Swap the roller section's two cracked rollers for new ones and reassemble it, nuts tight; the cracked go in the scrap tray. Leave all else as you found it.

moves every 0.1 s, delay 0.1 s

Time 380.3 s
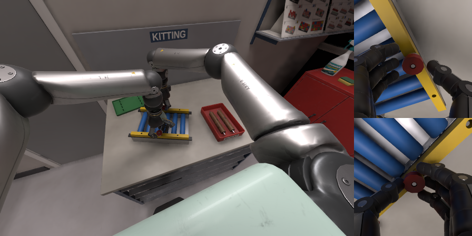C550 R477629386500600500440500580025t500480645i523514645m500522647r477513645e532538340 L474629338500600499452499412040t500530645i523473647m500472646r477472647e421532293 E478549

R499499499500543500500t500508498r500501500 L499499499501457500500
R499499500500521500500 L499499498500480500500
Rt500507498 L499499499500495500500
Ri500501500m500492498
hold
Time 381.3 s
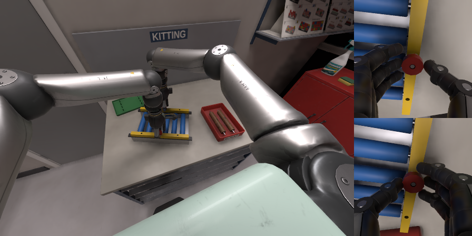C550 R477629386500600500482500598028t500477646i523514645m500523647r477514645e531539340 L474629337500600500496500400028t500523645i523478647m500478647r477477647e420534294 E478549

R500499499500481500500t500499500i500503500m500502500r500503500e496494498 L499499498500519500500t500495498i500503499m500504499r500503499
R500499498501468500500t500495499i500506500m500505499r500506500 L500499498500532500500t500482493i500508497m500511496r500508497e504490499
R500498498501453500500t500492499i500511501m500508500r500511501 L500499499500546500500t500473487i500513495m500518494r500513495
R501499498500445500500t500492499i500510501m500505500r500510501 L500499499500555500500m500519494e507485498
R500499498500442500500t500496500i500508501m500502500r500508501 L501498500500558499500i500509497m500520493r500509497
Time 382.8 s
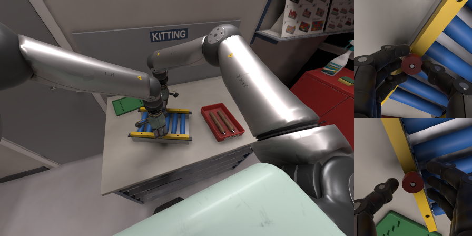C550 R477629386500600500481500402041t500470645i523527646m500528647r477527646e528527336 L474629337500600501466499594026t500521645i523486645m500478647r477486645e433512288 E478549

R500499498500444500500e496505500 L501499497499556500500t500486495i500502500m500512497r500501500e501502501
R500499499500445500500e497505501 L500499497500555499500t500485495r500502500e499504502
R500499499501444500500e497505500 L500500497500556499500t500484494i500503499m500513496r500503499e500501501
R499499498501444500500e496504500 L500499496500556500500e499503501
R499499497500444500500e495503499 L500499496500556500500t500488496i500500499m500512497r500501500e500503502
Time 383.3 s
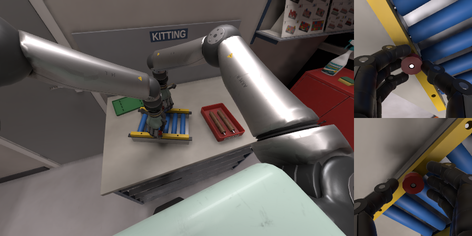C550 R477629386500600500569500427041t500470645i523527646m500528647r477527646e528527336 L474629338501600500557499582025t500520645i523488645m500478647r477487645e435510288 E478549

R499498498500445500500e495502499 L499500497500555500500t500489497i500498501r500499501e500503502
R499498498500444500500e496504500 L499499497500556500500t500490497r500498501e501501501
R500499498500445500500e497506501 L499500497500555500500t500491497m500512497e502502501
R500500498500445500500e497503500 L498500497500555500500t500493497i500498500m500509497r500498500e500502501
R500500498500444500500 L498500498500556500500t500494498r500498501e499503501
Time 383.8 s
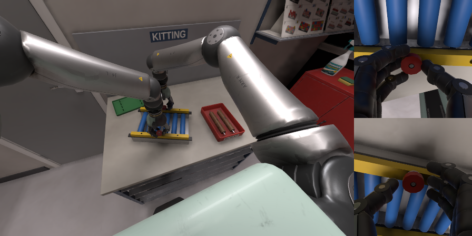C550 R477629386500600500594500535041t500470645i523527646m500528647r477527646e528527337 L474629337500600500598500479025t500520645i523487645m500477648r477487645e435510288 E478549

R499499498500444500500 L498500498500556500500i500498500
R499498498501459500500 L499499498500541500500t500493497m500510497r500499500
R500498498500482500500 L499499499500519500500t500490497i500501500m500512497r500501499
R501499499500496500500 Lt500489496
R500500499 Lt500488496i500502499m500513496r500502499
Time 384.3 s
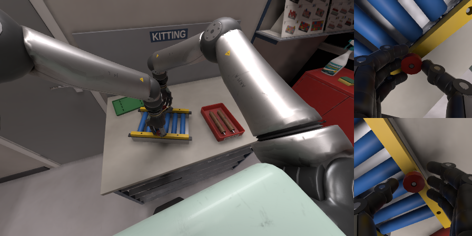C550 R477629386500600500550500587041t500470645i523527646m500528647r477527646e526523335 L474629337500600499562500421025t500520645i523485645m500477647r477486645e437508287 E478549

Rm500499500
R500499498500502500500t500504500i500497500m500495500r500496500 L499500499501499500500t500494498i500501500m500506498r500501500e496505503
R500499499500503500500t500508500i500493500m500494500r500493500 L499500499501497500500t500501500i500499500m500500501r500499500e493508504
R500499499500505500500t500511500i500490500m500494500r500495500e500509503 L499500499500495500500i500498501m500499500e493508504
R500499499500506500500t500505500i500495500m500494500r500495500e501510503 L499499499500494500500t500501500r500498500e494508503
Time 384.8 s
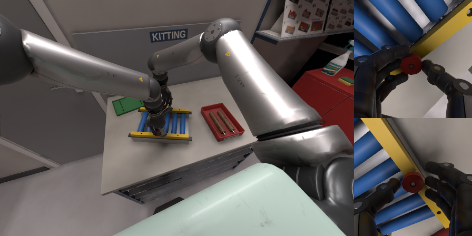C550 R477629387500600500552500585032t500474645i523524646m500524647r477523647e526523335 L474629337500600500564500423027t500521645i523486644m500476648r477487644e436510288 E478549

R500499499500511500500t500505500i500495500m500494500r500495500 L500499499500489500500t500501500i500497501m500499500r500497501e490511504
R500499499500520500500t500506497i500498499m500496498r500497499 L500499499500480500500t500501500i500497500m500498500e486516506
R500499499500534500500t500517493i500493497m500491496r500493497e502519506 L500499499500467500500t500505500i500493501m500495500r500493501
R500499499500548500500t500525488i500489496m500486495r500489496 L499499499500452500500t500509500i500490501m500494499r500490501
R501499499500555500500t500522490i500492497m500486495r500492497 L500499499500445500500i500490501m500497499r500490501
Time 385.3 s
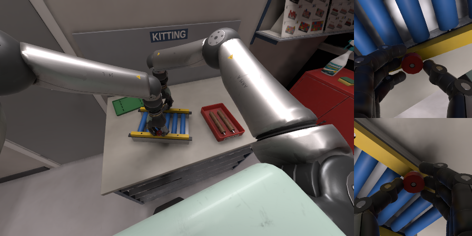C550 R477629386500600500583500555025t500479644i523516645m500522647r477516645e529529337 L474629337500600500590500457033t500524645i523481645m500473648r477482645e430516290 E478549

R502498499500556499500t500522491i500493498m500483495r500493498 L500499498500445500500t500505500r500493501
R503498499500557499500t500520492i500497500 L500500498500444500500t500501500m500501500r500496501
R503498499500558500500t500518493i500499500m500483495r500499500 L501499499500442500500
R503499498500558500500t500516494i500501501m500483495r500501501e497510501 L501499498500443501500r500498500
R503499498500557500500t500513495i500503501m500486496r500503501 L501499498500443501500i500499500r500499500e496511502
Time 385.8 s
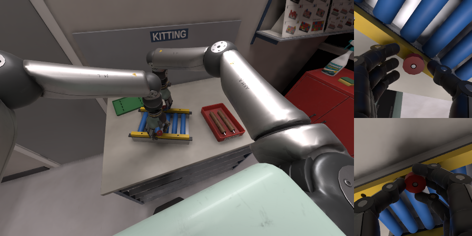C550 R477629386500600500588500453024t500482644i523508643m500523647r477508642e531536339 L474629337501600500580499559041t500530645i523473646m500472647r477473647e424525292 E478549

R503499497500556499500t500510496i500504501m500488497r500504502e496507500 L501499498500445500500
R502499497500555499500t500509497i500504502m500489498r500504502 L500499498500445500500
R502499497500555499500t500509497i500504501m500489497r500504501e496501499 L499500498500445500500
R501499497500556500500 L500500499500445500500e502506502
R501499497500556500500t500509497r500502500e496502499 L500499499500445500500e502501501
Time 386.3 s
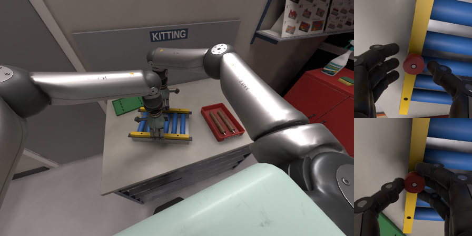C550 R477629387500600500502500400025t500480645i523513645m500522647r477513645e531538339 L474629337500600500488500599040t500530645i523472646m500472647r477472647e420532293 E478549

R501499497500556500500e496501499 L500499499500444500500e502501501
R500498497500555500500t500511496i500499500m500488496r500499500 L500499498500445500500e503500501
R500499497500556500500t500512496e497503500 L500499498500444500500e504500501
R500499497500555500500t500513496i500498500m500487496r500498500e496499499 L500499498500445500500e502502501
R499498497500555500500e495501499 L499499498500445500500e503501501
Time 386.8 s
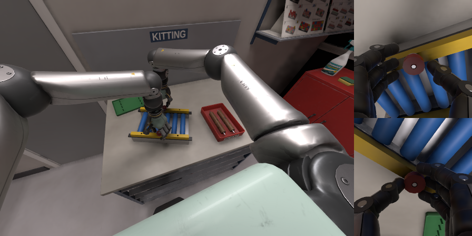C550 R477629387500600500414500450025t500480644i523513645m500523647r477514645e532539340 L474629337500600500407500537040t500530645i523472646m500472647r477472647e421532293 E478549

R499499497500556500500t500511496e495502499 L499499499500444500500e501503501
R499499498500556500500t500510496m500488497e495502499 L500499499500444500500e503501501
R499499498500555500500t500508497i500501500m500490497r500501500e495503499 L500499499500445500500e502502501
R499499499500556500500t500507498i500502501r500502501e495502499 L499499498500444500500e500501500
R499499499501555500500t500506498m500489497e494501499 L499499498501445500500e499502500
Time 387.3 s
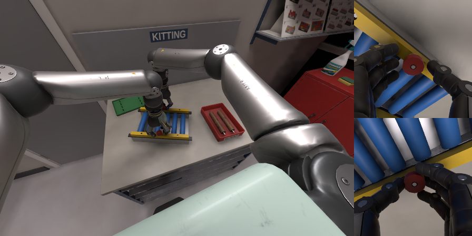C550 R477629386500600499414500551025t500480645i523512645m500523647r477513645e532539340 L474629337500600499422499437040t500530645i523472646m500472647r477472647e421532293 E478549

R499499499501555500500t500507498e495503499 L499499499501445500500e499500500
R499499499500555500500m500490497e494502499 L500500499500445500500
R500499499500541500500i500501500r500501500 L500500499500460500500
R500499499501518500500 L499500498500482500500
Rt500507498m500491498
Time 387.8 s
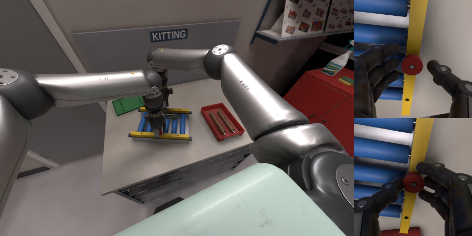C550 R477629386500600500485500599025t500479645i523514646m500522647r477515645e532539340 L474629337500600500499500400040t500530645i523472646m500472647r477472647e420534293 E478549

R500499500500500500500
R500499500500500500500t500508498
Lm500501500r500501500
R500499499500499500500t500504499m500496499 L500499499500501500500t500496500i500503501m500504500r500504500
R500499499500497500500t500500499m500501500 L500499500500503500500t500492500i500507501m500505500r500505500
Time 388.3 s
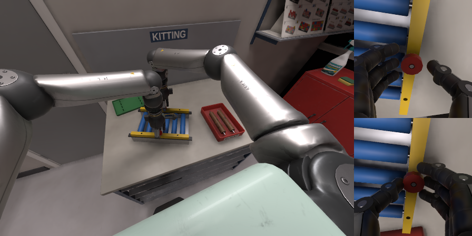C550 R477629386500600500487500599025t500479645i523514646m500522647r477515645e532539340 L474629337500600500500500400040t500530645i523472646m500472647r477472647e420534294 E478549

R500500499501495500500t500499500i500501500r500501500 L500500500500504500500i500510500m500505500r500505500
R500500499501494500500m500501500 L500500499500506500500i500506500m500505500r500505500
R501499499500488500500t500499500i500502500m500501500r500502500 L500499498500512500500t500495500i500505500m500505500r500505500
R501499499500480500500t500499500i500503500m500502500r500503500 L500499498500520500500t500499500i500501500m500501500r500501500
R500499499500466500500t500495499i500507500m500505499r500507500e494493498 L500499499500533499500t500487495i500507498m500507498r500505498e502490498
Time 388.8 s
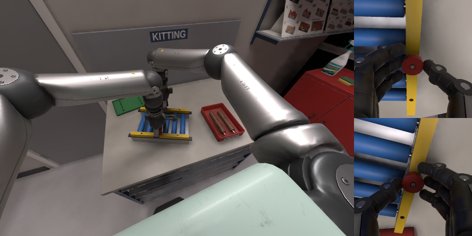C550 R477629387500600500471500596029t500476645i523516646m500523647r477516645e532539340 L474629337500600499484499401028t500523645i523481647m500478647r477480647e421534293 E478549

R499499498500452500500t500492500i500511501m500507500r500510501 L500499499500547499500t500477489i500512495m500513495r500510496
R499498498500444500500t500492499m500505499r500509501 L499499499501556500500t500475488i500512495m500514495r500511496
R500498498500443500500t500496500i500507501m500501500 L500498500501558500500t500477490m500515495r500509497e509484498
R500499499500441500500t500499500 L501498501500559500500t500481492i500503499m500517495r500504499
R501499499500442500500t500501500m500499500r500502500e491488495 L502498501500558500500t500483493i500500501r500501500
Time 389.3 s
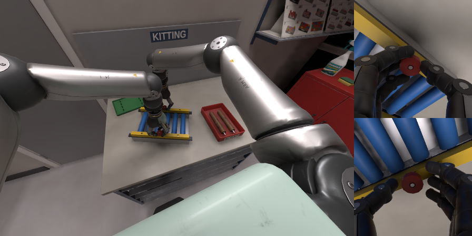C550 R477629387500600500405500532042t500469645i523527647m500529647r477526646e531533339 L474630337499600500411499455024t500518643i523493642m500476647r477490643e423526293 E478549

R501499498500442500500 L503498500500558500500t500485494i500499501m500517495r500499501e513483497
R501498499500443501500 L503498500500557500500t500486495i500498502
R501499498500445501500e495498498 L503498499500556500500t500487496i500498501m500515496r500498501
R501500498500445500500e496503499 L503498498500556499500t500488496i500497501m500514496
R501499499501445500500e496503500 L503498498500556499500t500490497i500497501m500511497r500497501
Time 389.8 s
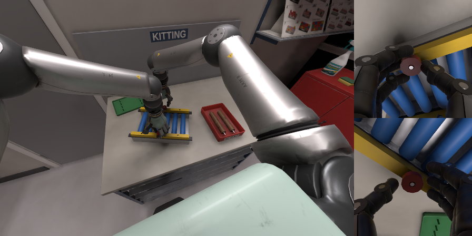C550 R477629386500600499428499430041t500470645i523528647m500528647r477528646e529527336 L474629338499600500419499558025t500519644i523491644m500477647r477489644e429517290 E478549

R501498499501445500500e496503500 L503499498500556500500t500491497i500497501m500509498r500497501
R501499498500445500500e496504500 L502499497500556500500t500492497r500497501
R501499497500444500500e496505500 L502498497500556500500e506496499
R500499498500445500500e496504500 L502498497500555500500i500499500e499502501
R499500498500445500500e495505500 L501499497500556499500t500490497m500509497e499503501
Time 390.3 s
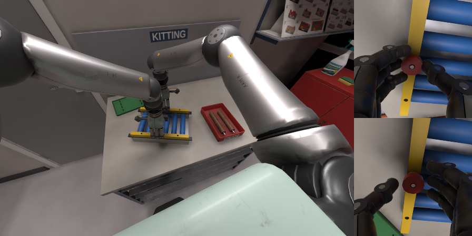C550 R477629386500600500525500403041t500470645i523528647m500528647r477528646e528527336 L474629338499600500511500599026t500521645i523488645m500477647r477486645e435511288 E478549

R499499498500444500500e495504500 L501499496500556499500e500502501
R500498498500445500500e496503500 L501498496500555500500e500503501
R500498498501444500500e496503500 L501499496500556500500t500489496m500509497e502501501
R500499498501445500500e497503500 L500499497500555500500e501501501
R500499498500445500500e496503500 L499499496500555500500t500490497e499503501
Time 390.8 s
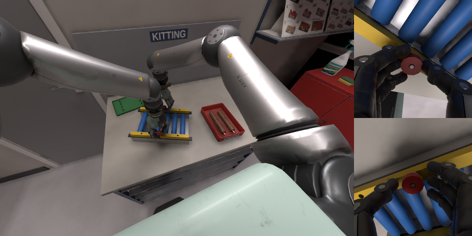C550 R477629386500600500597500475041t500470645i523528647m500528647r477528646e528527336 L474629337500600500592500539026t500520645i523488645m500477647r477485645e435511288 E478549

R500499498500444500500e496504500 L499499497500556500500e500502501
R499498498500445500500e496503500 L498499497500555500500m500510497e501501501
R500499498500445500500 L498499497500555500500t500491497e500502501
R499500498500445500500 L498498498500555500500t500492497
R499499499500460500500 L498498499500539500500
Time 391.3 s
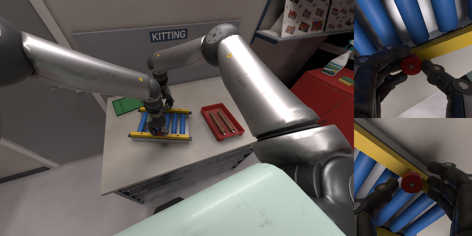C550 R477630386500600500577500564041t500470645i523528647m500528647r477528646e527526336 L474630337500600500586500448026t500520645i523488645m500477647r477485645e435511288 E478549

R500498498500484500500 L498498499500516500500r500499500
L498499499500503500500
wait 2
L498498499
Rt500503500i500497500m500497500r500498500 Lt500494498m500507498
R499499498500502500500t500506500i500494500m500494500r500495500 L498499499500497500500t500499500m500502500e496506503
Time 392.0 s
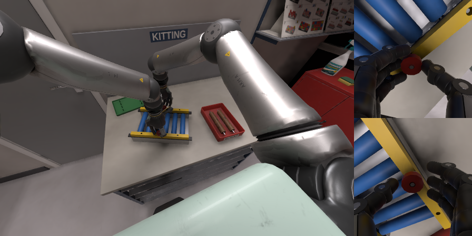C550 R477629387500600500550500586041t500470645i523528647m500528647r477528646e526524335 L474630337500600500562499421026t500520645i523488645m500477647r477485645e437509287 E478549

R499499498500504500500t500509500i500495500r500491500 L499499499500495500500t500501500m500499500e493508504
R499499499501505500500t500505500i500495500m500495500r500496500 L499499499500494500500i500499500r500499500e493508503
R499499499501508500500t500505500i500495500m500494500r500496500e500509503 L499499499500491500500t500501500i500498500m500499500r500498500e492510504
R500498498500516500500t500501500i500498500m500498500r500499500 L499499499500483500500m500498500e486516506
R500499498500527500500t500512496i500495498m500494498r500494498e503518506 L499499499500473500500t500504500i500495500m500496500r500496500
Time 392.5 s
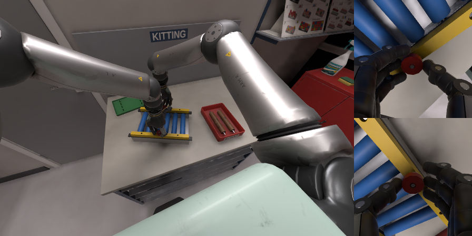C550 R477629387500600500556500583028t500476645i523522647m500522647r477522646e527525336 L474629337500600499567499426029t500522645i523487645m500476647r477484645e434512289 E478549

R500500499500542500500t500523490i500490496m500487495r500489496 L500500499500459500500t500508499i500489501m500493500r500491501
R501499499500553500500t500529486i500486495m500483494r500486495 L501499499500449501500t500509499i500488501m500495499r500491501
R501499499500557500500t500525488i500490497m500483494r500490497 L500499498500447501500t500506499i500490501m500498499r500492501
R502499499500556500500t500523490m500480494r500494499 L500499498501447500500t500502500i500494501m500501500
R503498498500556499500t500519492m500480494r500499501 L501500498501446500500m500502500
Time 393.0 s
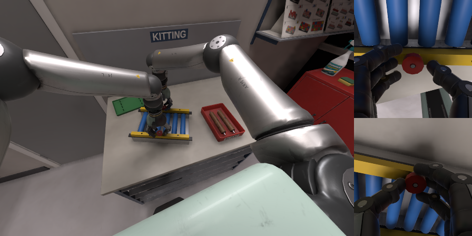C550 R476630386500600500597500525024t500482644i523510643m500523647r477510642e530533338 L474629337500600499599500488042t500529645i523477646m500470647r477476646e427520291 E478549

R504498498500558500500t500516493i500502501m500484495r500501501 L501499498500445500500
R503498497500557500500t500513495i500504502m500485496r500503502 L501499498500446500500
R503499496499556500500t500510497i500505503m500487497r500505502e497507500 L501499498500446500500i500499500e498512503
R502499496500555500500t500509497i500505502m500488497r500505502e496501499 L500499498500447500500
R501498496500556500500t500507497i500504501m500490497r500505501e496501499 L500499498500446500500
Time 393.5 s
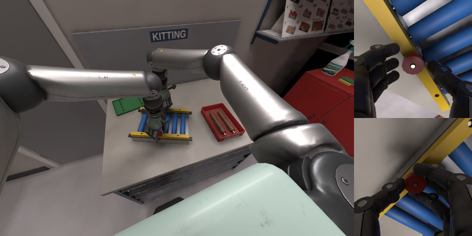C550 R477630387500600500560500420025t500481644i523510644m500523647r477509644e531539339 L474630337500600500553500585041t500530645i523473646m500472647r477473646e422528292 E478549

R501499496500555500500t500507498i500504501m500491498e496503499 L499499498500447500500e500507502
R500499496500556500500r500503501e496502499 L500499499500447500500e501502501
R500499496500555500500t500509497i500501500m500490497r500501500e495502499 L500499498500447500500e501503501
R500499497500555500500t500511496i500499500m500489497r500499500e495503499 L500500498500447500500e503500501
R499499497500556500500t500512496m500488497e495503499 L500499499500447500500e504499501
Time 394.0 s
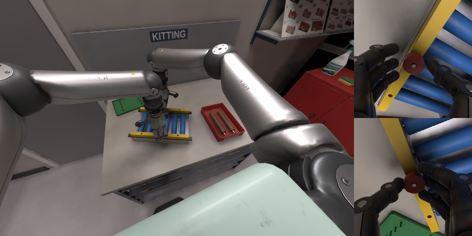C550 R477629386500600500459500409026t500479645i523515645m500522647r477514645e532538340 L474629337500600500455500589041t500530645i523472646m500472647r477473646e421531293 E478549

R499499497500556500500i500498499e496503499 L500498499500446500500e502501501
R499499497500556500500e496502499 L499499498500446500500e502501501
R499499497500555500500i500499500e495500499 L499499498500447500500e502502501
R498499498500555500500t500509497i500501500 L499499498500447500500e500501500
R498499498500556500500m500488496e496503499 L499500499500446500500e501503501
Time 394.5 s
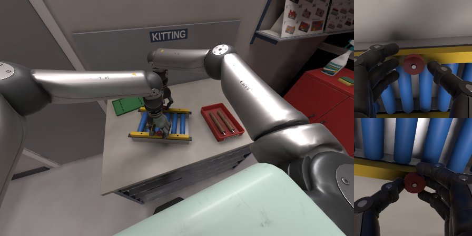C550 R477630386500600500400500491025t500480645i523513644m500523647r477513645e532539340 L474629337499600500400499509041t500530645i523472646m500472647r477473646e421531293 E478549

R499499499500556500500t500508497m500489496r500501500e496500499 L499500499500446500500e501500500
R499499499501556500500i500501501m500489497e496501499 L499499499500446500500e499501500
R499499499501555500500t500509497e496502499 L499499499500447500500e499501500
R499499499500555500500t500511496i500499500m500489497r500499500e496501499 L500500499500448500500
R499499499500549500500t500512496 L500499499500454500500e499505501
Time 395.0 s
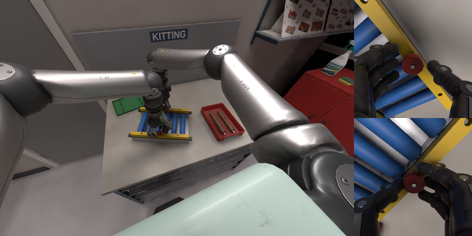C550 R477630386500600500435500576025t500479645i523514645m500522647r477514645e532539340 L474629337500600499433499426041t500530645i523472646m500472647r477473646e421531293 E478549

R500499500500528500500 L499499499501474500500
R500499499t500511497 L499499499501492500500
L500500498
hold
R500499500t500506498m500493498 Lt500498500i500502500m500503500r500502500
